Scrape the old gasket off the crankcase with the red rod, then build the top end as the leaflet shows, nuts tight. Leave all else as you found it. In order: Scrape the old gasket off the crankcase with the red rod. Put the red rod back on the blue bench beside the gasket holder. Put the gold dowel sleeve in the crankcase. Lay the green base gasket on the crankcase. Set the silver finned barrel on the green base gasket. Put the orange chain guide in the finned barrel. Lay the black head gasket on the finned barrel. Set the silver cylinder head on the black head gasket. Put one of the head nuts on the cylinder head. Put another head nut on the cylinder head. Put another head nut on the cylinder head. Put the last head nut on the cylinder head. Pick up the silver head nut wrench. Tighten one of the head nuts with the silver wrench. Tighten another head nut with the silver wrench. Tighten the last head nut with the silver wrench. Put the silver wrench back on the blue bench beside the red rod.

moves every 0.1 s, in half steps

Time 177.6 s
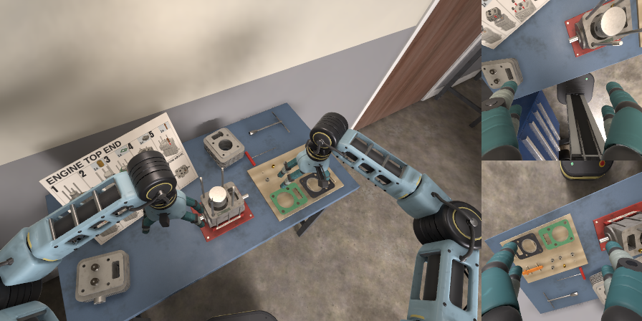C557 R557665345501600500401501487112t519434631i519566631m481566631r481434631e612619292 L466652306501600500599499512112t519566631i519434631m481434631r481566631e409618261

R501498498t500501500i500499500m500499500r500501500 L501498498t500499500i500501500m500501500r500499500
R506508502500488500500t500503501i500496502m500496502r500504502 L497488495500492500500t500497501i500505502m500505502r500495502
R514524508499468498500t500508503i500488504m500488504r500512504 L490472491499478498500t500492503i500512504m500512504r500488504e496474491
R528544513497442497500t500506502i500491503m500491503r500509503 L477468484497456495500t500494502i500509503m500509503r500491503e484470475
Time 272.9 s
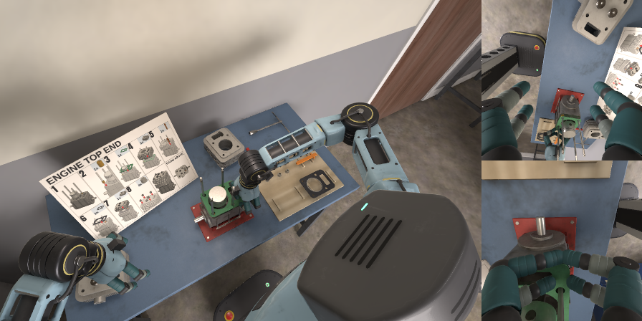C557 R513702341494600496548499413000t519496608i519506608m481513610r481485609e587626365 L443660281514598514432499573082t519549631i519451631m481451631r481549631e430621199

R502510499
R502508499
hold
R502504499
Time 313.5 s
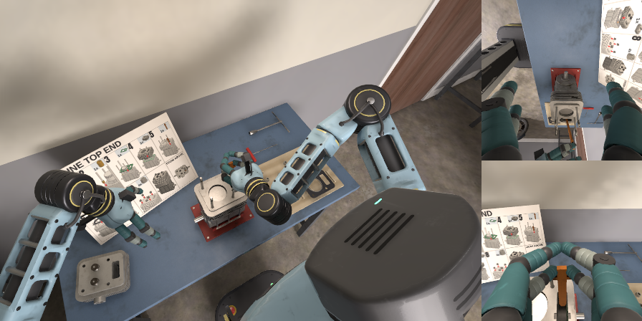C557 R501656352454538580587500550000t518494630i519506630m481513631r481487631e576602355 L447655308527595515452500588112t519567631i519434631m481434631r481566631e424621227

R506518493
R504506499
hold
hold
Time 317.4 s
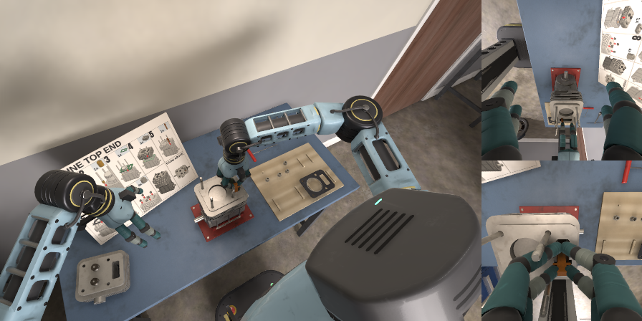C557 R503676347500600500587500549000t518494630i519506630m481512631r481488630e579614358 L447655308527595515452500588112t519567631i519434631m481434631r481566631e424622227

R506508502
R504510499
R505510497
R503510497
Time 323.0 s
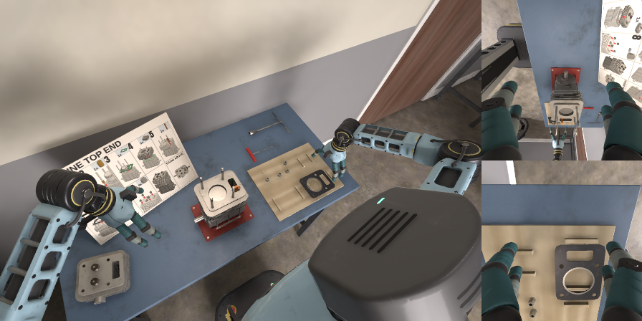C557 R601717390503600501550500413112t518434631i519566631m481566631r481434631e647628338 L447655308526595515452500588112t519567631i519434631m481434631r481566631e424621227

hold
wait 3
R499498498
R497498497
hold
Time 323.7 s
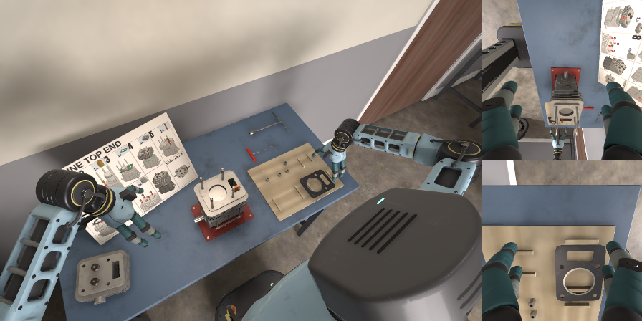C557 R601717390503600502549500413112t518434631i519566631m481566631r481434631e646628338 L447655308526595515452500588112t519567631i519434631m481434631r481566631e424621227

hold
hold
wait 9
R500508500t500506500i500494500m500494500r500507500
R498516501t500512500i500488500m500488500r500513500e491496512
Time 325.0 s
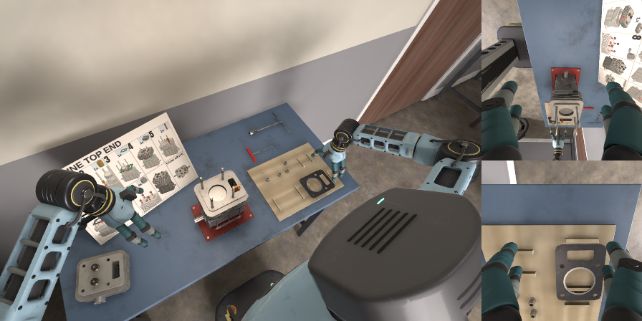C557 R601717390503600502549500413112t518434631i519566631m481566631r481434631e646628338 L447655308526595515452500588112t519567631i519434631m481434631r481566631e424621227

R498522501t500512500i500488500
R499524502502500501500t500512500i500489500m500489500r500512500
R500526500t500512500i500489500m500489500r500512500
R502528501t500512495i500489498m500489499r500512495
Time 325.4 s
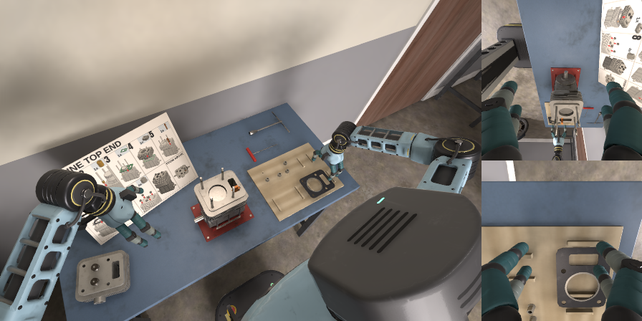C557 R601721390503600502549500413085t518451631i519552631m481552631r481450631e644628340 L447655308526595515452500588112t519567631i519434631m481434631r481566631e424621227

R500534500t500512488i500489493m500489494r500512489
R500540500t500516482i500487487m500489488r500516483
R502544501t500514485i500484483m500484482r500514484
R502544499t500511489i500486485m500486484r500512487
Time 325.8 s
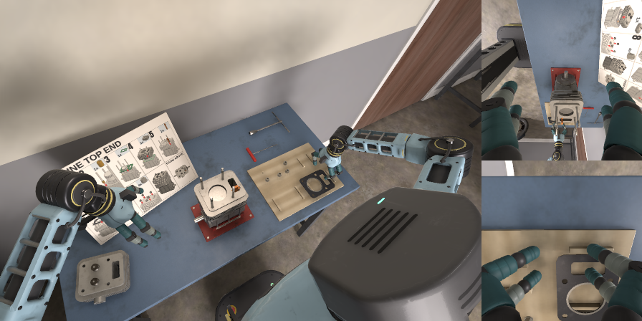C557 R601728391503600502549500413051t519469615i519536621m481537622r481467618e642629342 L447655308526595515452500588112t519567631i519434631m481434631r481566631e424621227

R502530499t500507494i500489489m500489488r500509492
Rt500502498i500491494m500492493r500503497
Rt500502498i500497498m500497497r500503498
Rt500501499m500497498
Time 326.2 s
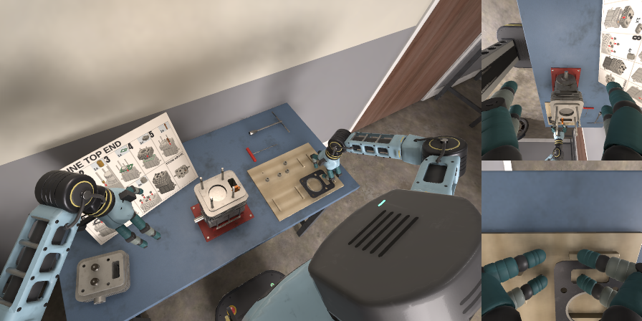C557 R601731390504600502549500413033t519475610i519524609m481526611r481475610e641630343 L447655307526595515452500588112t519567631i519434631m481434631r481566631e424621227

Ri500498500m500499500r500502499
R500504500t500503499i500495499m500496498r500504498
R500504500502500499500t500503499m500496498r500505498
R502500501507500489500t500500501i500501502m500499499r500500499
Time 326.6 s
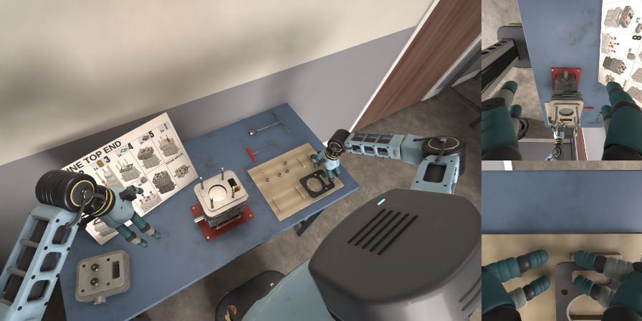C557 R601731391504600503549500413025t519478608i519520606m481522609r481479608e640630344 L447655308526595515452500588112t519567631i519434631m481434631r481566631e424621227

R502498501510500484500t500499500i500504503r500498500
R500500500511500482500i500505504
R499502498510500486500t500499500i500505504
R499504498
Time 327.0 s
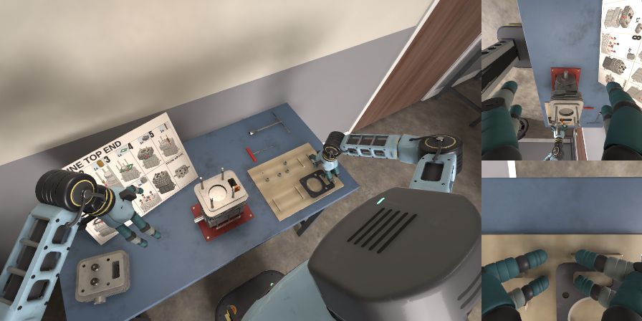C557 R601731391513599508549501413029t519477609i519522608m481523609r481476608e639631345 L447655308526595515452500588112t519567631i519434631m481434631r481566631e424621227

Ri500504504
R501506498
Ri500505504
hold
Ri500506504
hold
Ri500506505
Ri500506505
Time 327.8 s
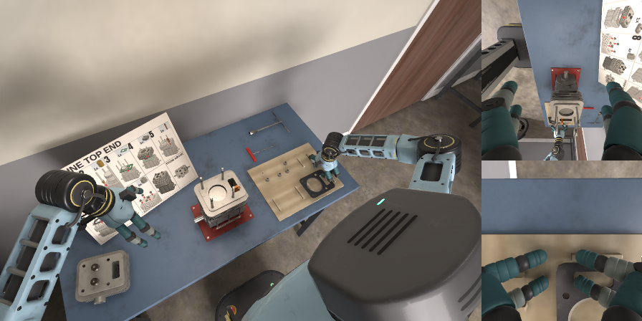C557 R601731391515599509549501413030t519477609i519522608m481523609r481476609e639631345 L447655308527595515452500588112t519567631i519434631m481434631r481566631e424621227

Ri500507505
R502504494
R502504492i500507506
hold
Rt500505500i500499504m500495501r500505501
R503504495i500497502
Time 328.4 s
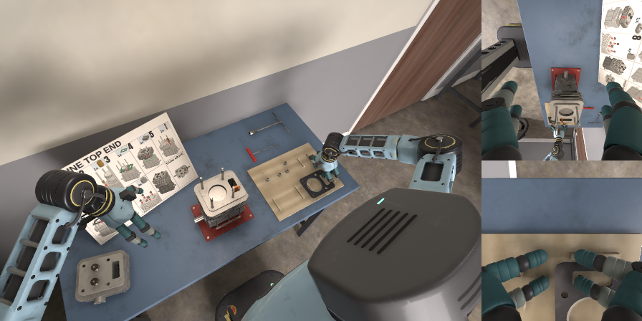C557 R601731390515599509550501413026t519479609i519521608m481521609r481478609e639631345 L447655308526595515452500588112t519567631i519434631m481434631r481566631e424621227

Rt500505500i500496501m500495500
Rt500505500i500496501m500495500r500505500
Rt500505500i500496501m500495500r500505500
R499504502500500500500t500505500i500496501m500495500r500505500
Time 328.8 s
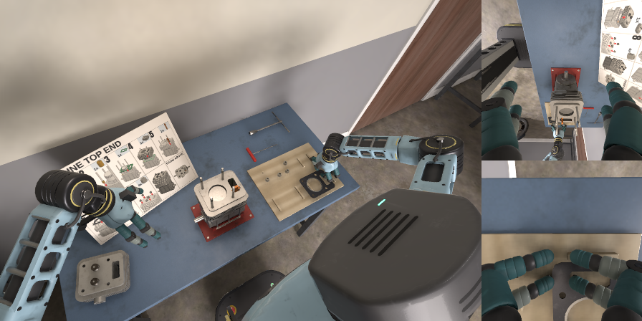C557 R601731390514599509549501413015t519485609i519516608m481516609r481484609e639631344 L447655308526595515452500588112t519567631i519434631m481434631r481566631e424621227

Rt500505500i500496501m500495500r500505500
Rt500505500i500496502m500501500r500501500
Rt500505500i500496501m500501500r500499500
Rt500505500i500496501m500501500r500499500
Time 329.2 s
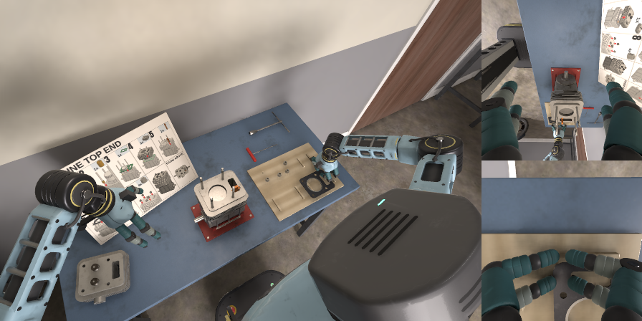C557 R601731390515599509549501413004t519491609i519511608m481515609r481485609e639631345 L447655308526595515452500588112t519567631i519434631m481434631r481566631e424621227

Rt500505500i500496501
Rt500505500i500496501
Rt500503500i500496501
Rt500500499i500500501
Rt500502498i500497498m500497499r500504498
hold
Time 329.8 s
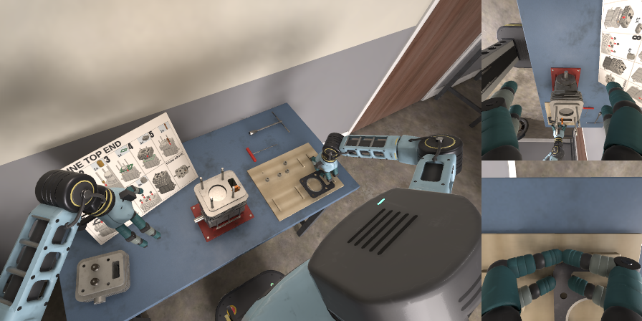C557 R601732390515599509549501413000t519494609i519507608m481515608r481486608e639631345 L447655308526595515452500588112t519567631i519434631m481434631r481566631e424621227

Rt500503498m500496499r500504498
Rt500503498i500497498m500496498r500504498
Ri500496497m500495498r500505498
Rt500504497m500494497
Ri500495496r500506497
Rt500504497i500494496m500493496r500507496
Rt500504497m500492496
Ri500493495r500508495
Rt500505496m500491495r500509495
Ri500492495
Rt500506496i500492494m500490494r500510494
Rt500506495m500489493
Ri500491493r500511493
Rt500506495m500488493
Rt500507495i500490492m500488492r500512492
R501500498t500507494m500487491
R502490499i500489491r500513491
R502478499m500486491
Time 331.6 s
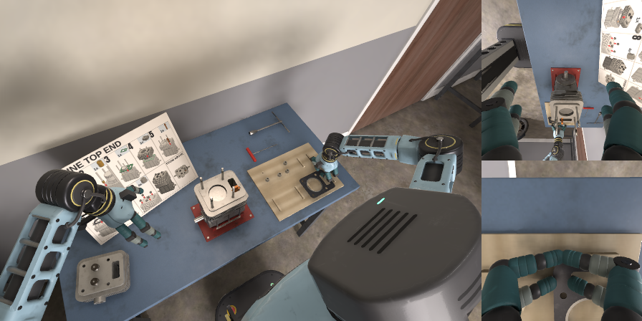C557 R601731390514599509549501413000t519496608i519506607m481515608r481486608e639631345 L447655308526595515452500588112t519567631i519434631m481434631r481566631e424621227

R502466499t500507494
R501462498
R501472498
Rm500486489
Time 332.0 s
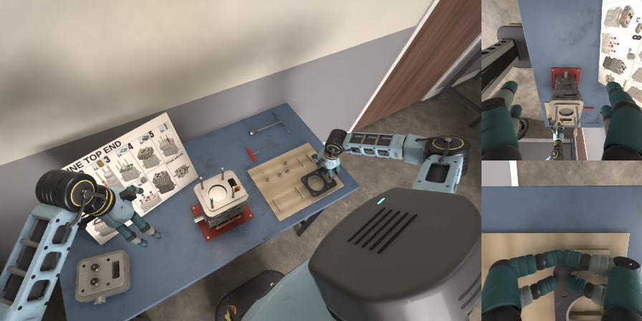C557 R602726390514599509549501413000t519496608i519506607m481515609r481486608e642629343 L447654308526595515452500588112t519567631i519434631m481434631r481566631e424621227

hold
hold
R501498498
hold
R501480496
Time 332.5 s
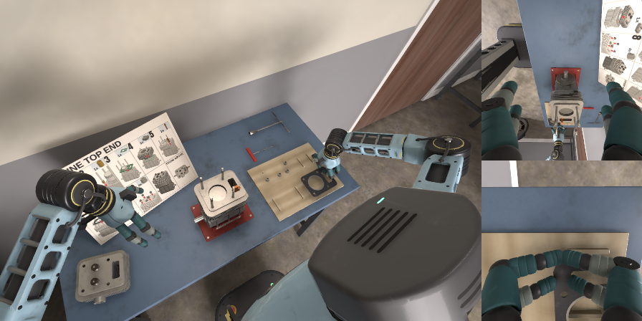C557 R602726390514599509549501413000t519496608i519506607m481515609r481486608e642629343 L447655308526595515452500588112t519567631i519434631m481434631r481566631e424621227

R503450497
R497418495
R485398494
R464394488
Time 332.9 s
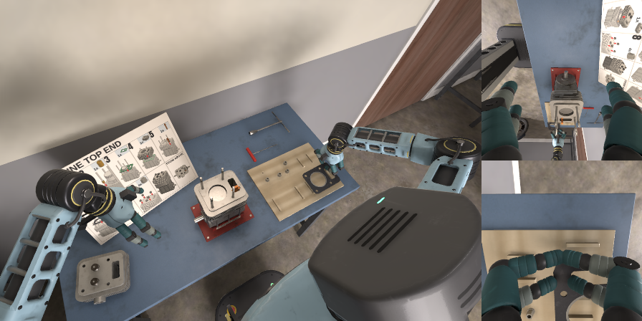C557 R601715390514599510549501413000t519496608i519506607m481515609r481486608e645627339 L447654308526595515452500588112t519567631i519434631m481434631r481566631e424621227

R441398480499500498500
R422406475e476480527
R412412473497500497500e466478537
R408414472497502497500e454474540
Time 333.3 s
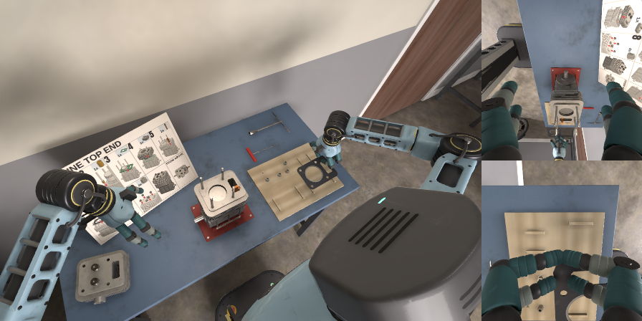C557 R590699387515598509549501413000t519496608i519506607m481515609r481486608e644624341 L447654308526595515452500588112t519567631i519434631m481434631r481566631e424621227

R407412469497502497500
R407412468
R406414465497500497500
R406416463
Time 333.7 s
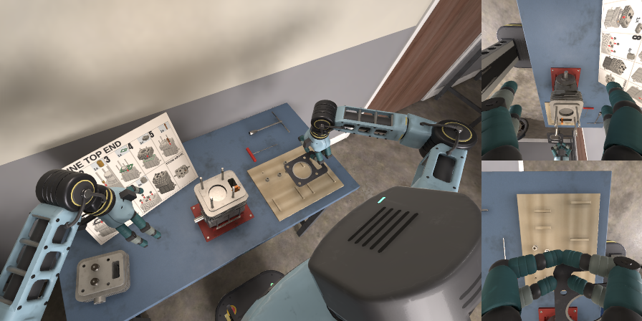C557 R575685382517598508549499413000t519496608i519506607m481515609r481486608e636620348 L447655308526595515452500588112t519567631i519434631m481434631r481566631e424621227

R406416463497500497500
R406416463e422460538
R407416468497500497500
R409418470
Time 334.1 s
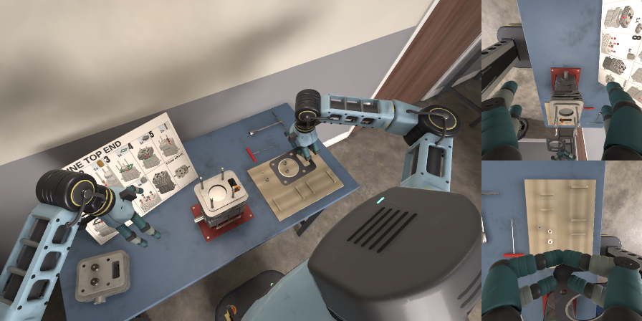C557 R559671376519598507549497413000t519496608i519506607m481515609r481486608e623614354 L447655308526595515452500588112t519567631i519434631m481434631r481566631e424621227

R411420470
R407428468498500499500
R404440465498500499500
R398458463
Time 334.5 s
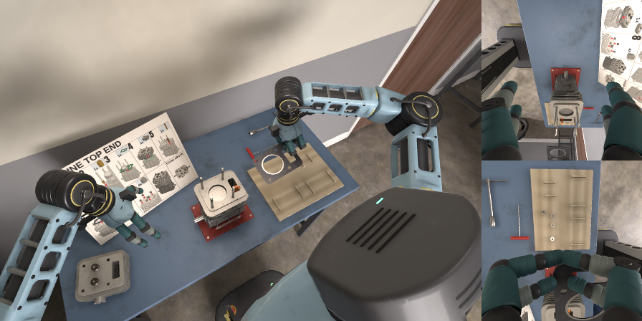C557 R546660372520598506549496413000t519496608i519506607m481515609r481486608e609608358 L447655308526595515452500588112t519567631i519434631m481434631r481566631e424621227

R396474463
R394488462
R392496462e392488495
R394502462e391492488
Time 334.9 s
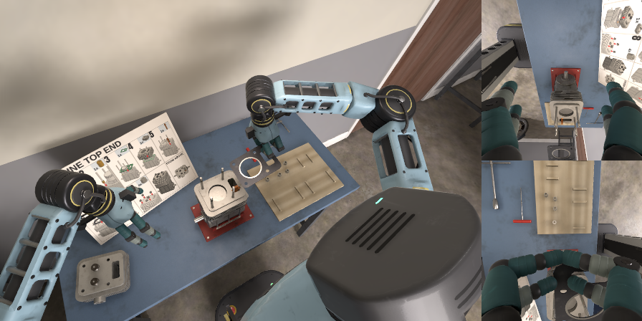C557 R526656365520598505549495413000t519496608i519506607m481515609r481486608e591605358 L447655308526595515452500588112t519567631i519434631m481434631r481566631e424621227

R394506462e391496482
R399508466
R409504470
R431502478
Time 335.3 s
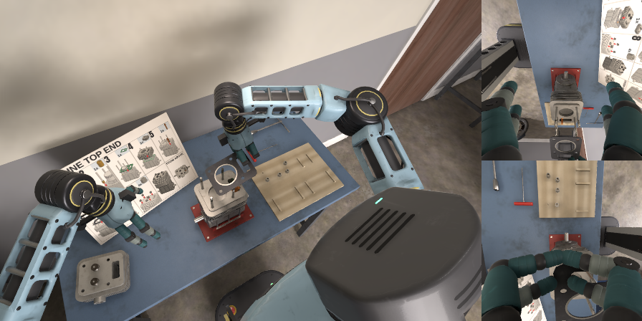C557 R508656359521598505548494413000t519496608i519506607m481515609r481486608e574605355 L446655308526595515452500588112t519567631i519434631m481434631r481566631e424621227

R462500488
hold
hold
hold
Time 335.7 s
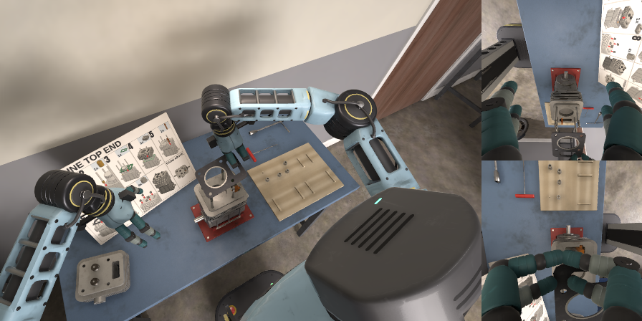C557 R503656358520598505549495413000t519496608i519506607m481515609r481486608e569605353 L447655308527595515452500588112t519567631i519434631m481434631r481566631e424621227

hold
hold
hold
R504500499
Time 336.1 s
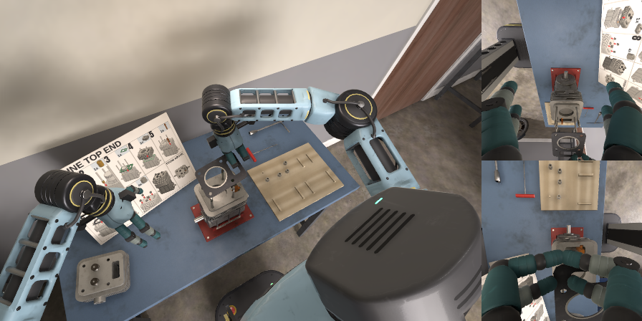C557 R503656358520598506549495413000t519496608i519506607m481515609r481486608e569605353 L447655308527595515452500588112t519567631i519434631m481434631r481566631e424621227

R506500500
hold
hold
hold
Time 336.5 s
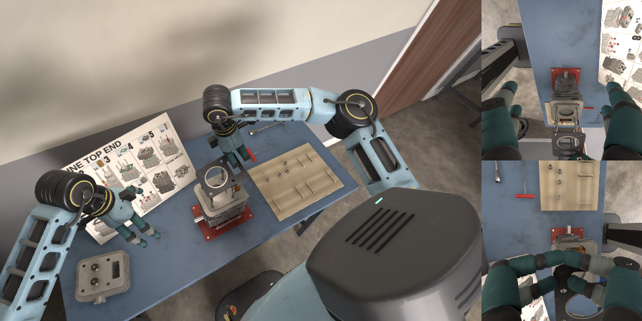C557 R503657358520598506549495413000t519496608i519506607m481515609r481486608e570605353 L447655308527595515452500588112t519567631i519434631m481434631r481566631e424621227

R507512498494502509500
R509526496487502517500
R511536497483502525500
R513540497481500526500
